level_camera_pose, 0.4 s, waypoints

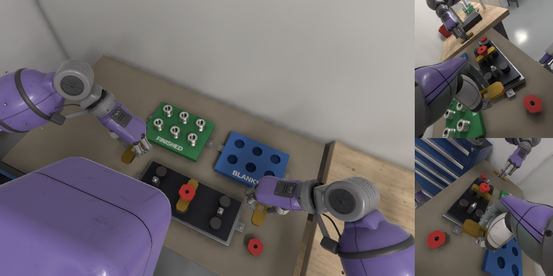R 173 599 145, 0 100 0, -91 0 42, 23, tips 15 26 124, 24 64 126, 7 65 125, -10 41 57. L -155 598 293, 0 100 0, -91 0 42, 23, tips 15 -27 125, 24 -64 126, 6 -65 125, -10 -42 57. Camera 709, 6 87 48, 100 -7 0
R543650286500600500409500542023t500500500i500500500m500500500r500500500 L461649323500600500409500542023t500500500i500500500m500500500r500500500

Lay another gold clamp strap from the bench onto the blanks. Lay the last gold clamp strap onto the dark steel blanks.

R522650286500600500409500542009t501514496i499492498m499495498r500501499 L475650307500600500409500542008t502484496i499508497m500507497r500500499
